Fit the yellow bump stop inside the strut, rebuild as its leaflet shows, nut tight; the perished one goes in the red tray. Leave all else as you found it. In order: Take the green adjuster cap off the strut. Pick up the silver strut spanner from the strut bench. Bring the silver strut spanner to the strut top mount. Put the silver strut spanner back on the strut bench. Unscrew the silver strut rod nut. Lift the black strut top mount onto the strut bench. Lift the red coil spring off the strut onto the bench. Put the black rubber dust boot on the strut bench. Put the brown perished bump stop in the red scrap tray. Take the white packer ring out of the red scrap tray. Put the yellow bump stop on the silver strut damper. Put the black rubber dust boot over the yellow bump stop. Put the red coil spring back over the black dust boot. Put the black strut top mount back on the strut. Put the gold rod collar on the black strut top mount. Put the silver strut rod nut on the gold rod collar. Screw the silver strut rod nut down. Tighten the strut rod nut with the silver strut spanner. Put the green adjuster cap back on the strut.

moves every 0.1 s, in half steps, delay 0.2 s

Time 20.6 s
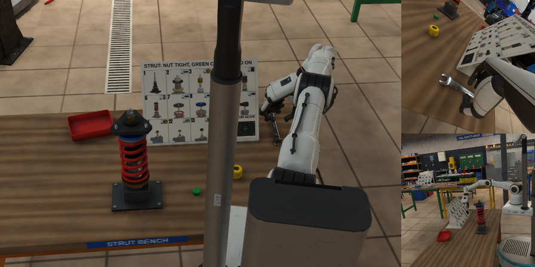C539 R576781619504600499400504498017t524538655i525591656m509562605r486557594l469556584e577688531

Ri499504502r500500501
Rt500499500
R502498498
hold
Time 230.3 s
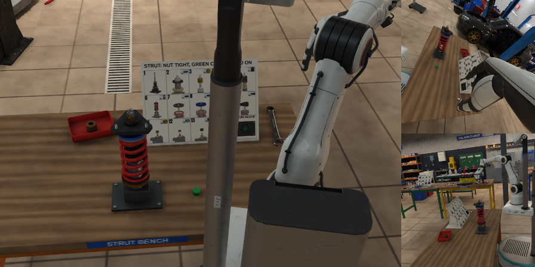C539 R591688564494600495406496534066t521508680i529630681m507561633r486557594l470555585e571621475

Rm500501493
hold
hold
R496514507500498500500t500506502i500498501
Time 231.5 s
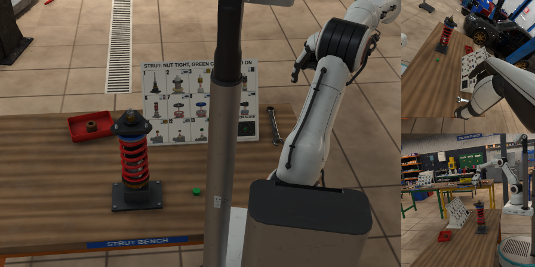C539 R590710576496600495403498524074t521500677i522631678m508562606r486557594l470555585e575629488

R496594550505488497500t500512500i500488500
R496590548505488497500t500511500i500489494
R496590550505488495500t500509499i500489488
R494590550505488495500t500509493i501489480
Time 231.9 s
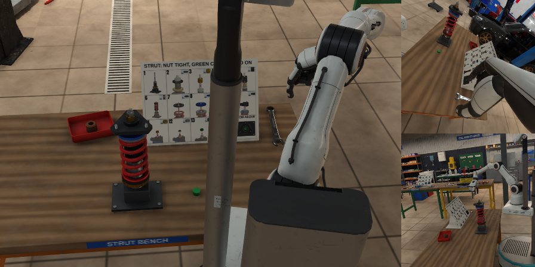C539 R589730587499600496401499515057t522512677i522618678m508562606r486557594l470555585e579639501

R494590550505488497500t500510485i502489484
R493590552507488497500t500507486i502489491
R491590553507488497500t500503492i502490498
R484590556505490497500t502506491i501495500
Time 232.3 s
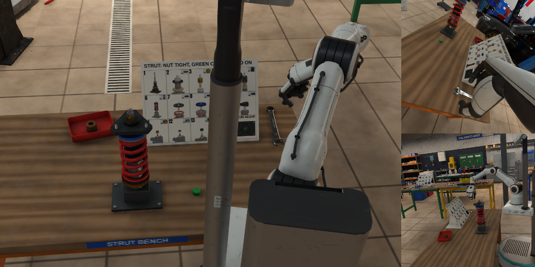C539 R588750598501600497400501506035t522525670i523601658m508562606r486557594l470555585e581654514

R478588559505492497500t502511493i500497500
R472572557505494497500t502511495
R469556553t500504500
R470542545t499497501i500496499m500500499r500500499l501500499
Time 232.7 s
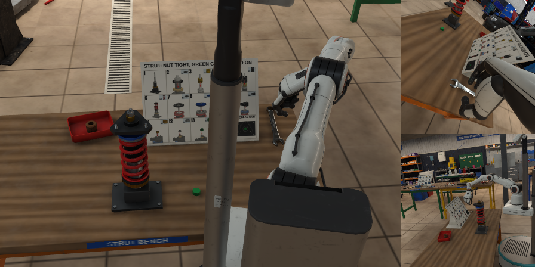C539 R584770610503600498400503498022t523533656i525593657m508561605r486557594l470555585e581675525

R475530534t500499499i500499500m500501500r499500500l501500500
R483516521
Rt501505498i500498499m500501499r500500499l500500499
Rt501504500i500499500m500500501r500501500l500500501
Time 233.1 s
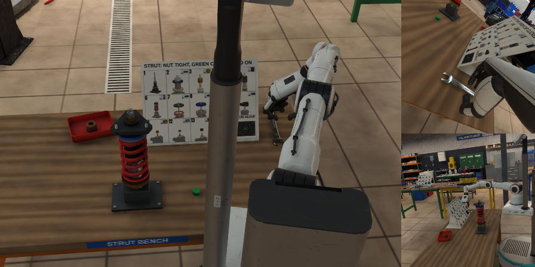C539 R578780620504600498400503497018t523536656i524591656m508561604r486557593l470556584e578696531

Rt500503499i500498499m501500500r500500499l500500499
Rt500503499i500497499m500500496r500501496l501501497
R494508499m500500495r500500496
R488520498t500500501i500501501m500500502r500500502l500500502
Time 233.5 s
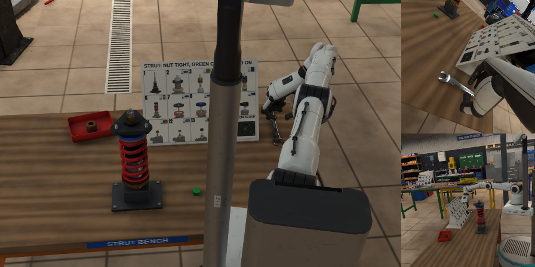C539 R577781621504600500400504497014t524541654i524591656m509562605r486557593l470556584e578698531

R480534496m500500503r500500503l500500503
R479540494m500500503r500500503l500500502
R483538494m500500502l501500501
R493528496
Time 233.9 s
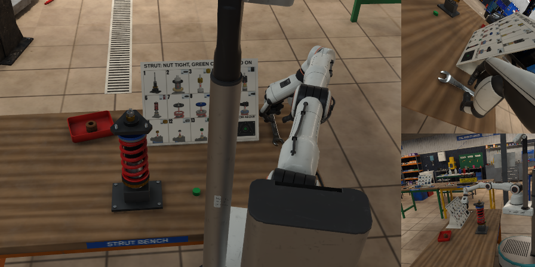C539 R575785621504600499400504497012t524542654i525591657m509561604r486557593l470556584e577698531

R498516500
R500504500502500500500
hold
Ri499501501
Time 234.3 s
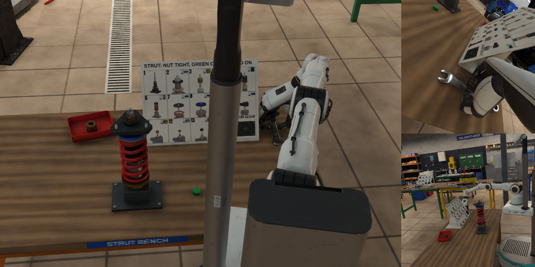C539 R573792621504600499400504497013t524542655i525591656m509561605r486557594l470556585e576700531

hold
Ri499502501
Rt501502500i500500501
Rt500505500i500496501
R500498498t500505500
Rt500504500i501496501
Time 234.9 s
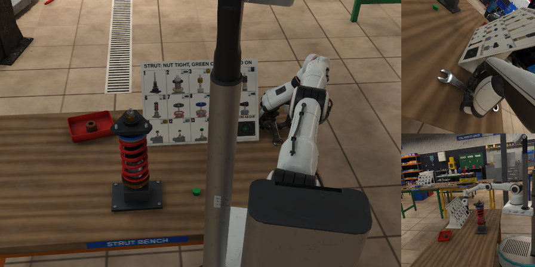C539 R573792621503600500400503497012t524543655i525590656m509561605r486557594l470556585e576699531

R503500496t500499500i501495500
Rt500497500i500495500
Ri500495500
Rt500501500i499500500
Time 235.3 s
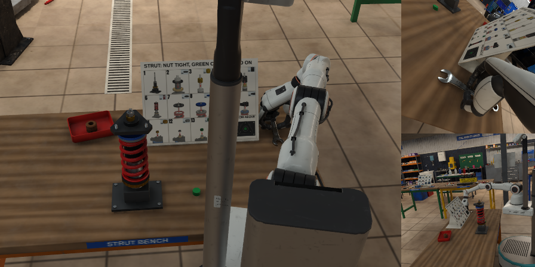C539 R573792621503600500400503497005t524546655i526584656m509561605r486557594l470556585e576699531

Rt500505499i500499499m500500498r500500498l500500498
Ri500499499m500500496r500500496l500500496
Rt501505498i501497499m500499495r500500496
Rm500500495r500500496l501501496
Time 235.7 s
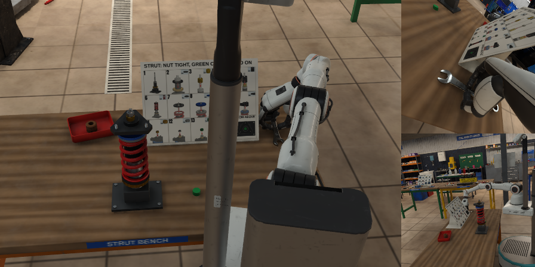C539 R573792621504600500400504497005t524546655i526583656m509561604r486557593l470556584e576699531

Rm500500496r500501496l501501497
R498500498t500503499i500497499m500501496l500501497
Rm500501497r500501497
hold
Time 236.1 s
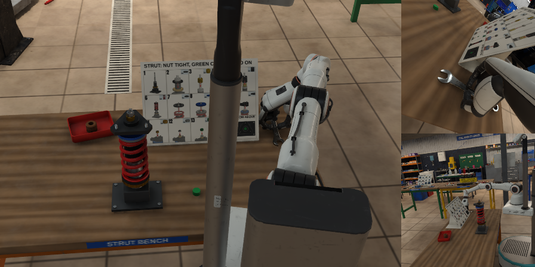C539 R573792621504600500400504497003t525547654i526582656m509561598r486557587l470557579e576699531

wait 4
R500492498
R501484496
R501478496
R500474498t501504499i501496498r499501499l501500499
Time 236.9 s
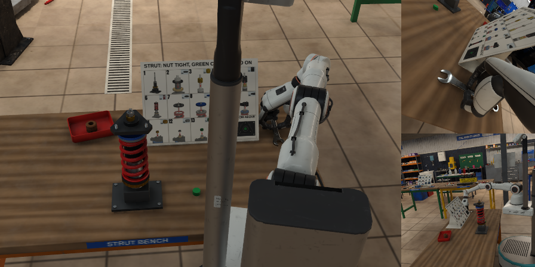C539 R573791621504600500400504497004t524547654i526582656m509562596r486558585l469557577e576699531

R504470499
R508466500
R513456499
R515446495
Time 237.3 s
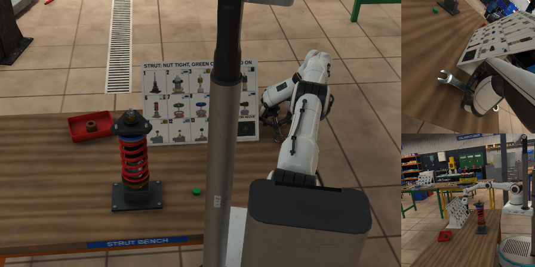C539 R573787621504600500400504497003t525547655i526582656m509562596r486558585l470557577e576695531

R516430481
R515420466
R511406455
R508402451
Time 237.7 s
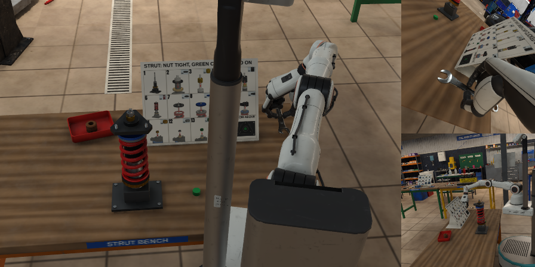C539 R576778620504600501400504497003t525547655i526582656m509562596r486559584l470557577e577687529

R502398449
R496394450
R485394452
R475398454
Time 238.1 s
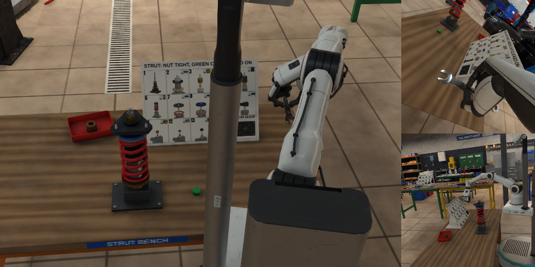C539 R579756610504600502400504497003t525547655i526582656m509562596r486559584l470557577e577663521

R467402452
R465406452
R462404455
R462402457
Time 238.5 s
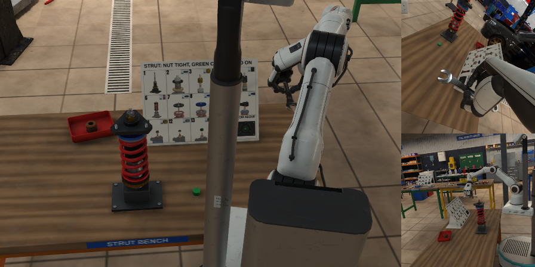C539 R574734600504600502400504497003t525547655i526582656m509562596r486559584l470557577e573645510

R460404455
R458408455
R461416459
R470428467
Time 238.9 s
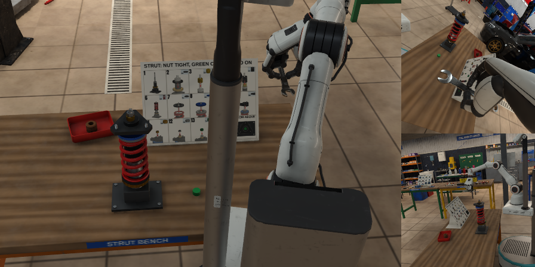C539 R566714591504600501400504497003t525547655i526582656m509562596r486559584l470557577e567633498

R481446476
R486464481
R492482490
R497492495
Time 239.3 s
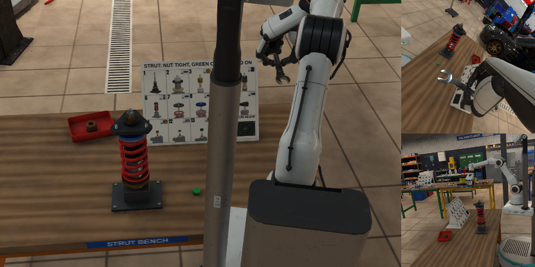C539 R560699584504600501400504497003t525547655i526582656m509562596r486559584l470557577e563627490

hold
hold
R485498495500498500500
R469498493500496500500
